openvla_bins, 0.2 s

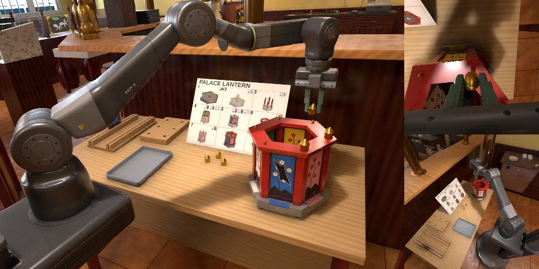R 342 -81 883, 7 90 44, 89 14 -43, 23. Base. Camera 610, -7 -90 -44

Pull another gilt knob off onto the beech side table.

110 115 135 128 128 128 0 128 128 128
